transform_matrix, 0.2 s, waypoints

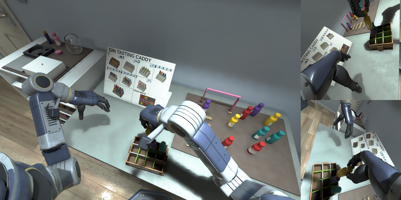R 363 44 227, 3 2 -100, 71 71 3, 15, tips 15 32 124, 23 62 125, 6 62 125, -10 42 56, -22 42 51. L 428 300 183, 0 0 -100, -50 87 0, 96, tips 15 12 123, 21 -106 124, 4 -106 125, -13 -107 122, -28 -104 102. Base. Camera 109 11 711, 63 8 -78, 12 -99 0
right matrix: -0.707 0.707 0.026 0.363 0.707 0.706 0.022 0.044 -0.003 0.034 -0.999 0.227; gripper: 0.015; thumb: 0.015 0.032 0.124; index: 0.023 0.062 0.125; middle: 0.006 0.062 0.125; ring: -0.010 0.042 0.056; little: -0.022 0.042 0.051
left matrix: -0.867 -0.498 -0.002 0.428 -0.498 0.867 0.000 0.300 0.002 0.001 -1.000 0.183; gripper: 0.096; thumb: 0.015 0.012 0.123; index: 0.021 -0.106 0.124; middle: 0.004 -0.106 0.125; ring: -0.013 -0.107 0.122; little: -0.028 -0.104 0.102
base: 0.000 0.000 0.000

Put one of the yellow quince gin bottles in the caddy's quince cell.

right matrix: -0.719 0.694 0.030 0.364 0.695 0.718 0.031 0.059 0.000 0.043 -0.999 0.209; gripper: 0.001; thumb: 0.016 0.044 0.121; index: 0.023 0.057 0.123; middle: 0.006 0.057 0.123; ring: -0.010 0.043 0.056; little: -0.021 0.041 0.051
left matrix: -0.867 -0.498 -0.001 0.428 -0.498 0.867 0.000 0.300 0.001 0.001 -1.000 0.183
